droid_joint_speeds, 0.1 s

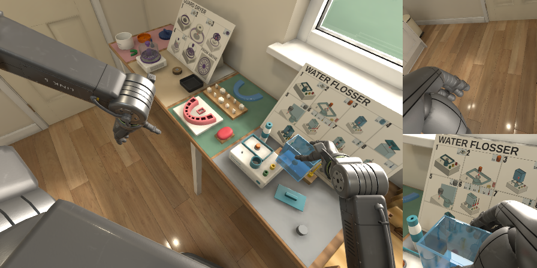R joints 8 18 -15 120 11 -72 64, 521 -140 183, 27 52 -81, 89 -46 0, 50, tips 14 11 104, 17 75 107, 3 73 105, -11 73 102, -23 78 91. L joints -44 123 25 140 -107 80 5, 370 305 248, 31 -18 -93, 21 -94 25, 81, tips 13 10 103, 18 -89 104, 3 -89 105, -11 -90 102, -24 -88 86. Torso joints 803. Base. Camera 122 28 683, 56 22 -80, 37 -93 0

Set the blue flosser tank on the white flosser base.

[0.52, -0.23, -0.65, -0.53, -0.43, 0.00, 0.55, 0.56, -0.012, 0.003, 0.000, 0.000, 0.000, 0.000, 0.000, 0.000, 0.000, 0.000, 0.000, 0.000, 0.000, 0.000, 0.000, -0.01, 0.01, 0.01, 0.00, 0.00, 0.00, 0.01, 0.00, 0.000, 0.000, 0.000, 0.000, 0.000, 0.000, 0.000, 0.000, 0.000, 0.000, 0.000, 0.000, 0.000, 0.000, 0.000, 0.002, 0.000, 0.000, 0.00]
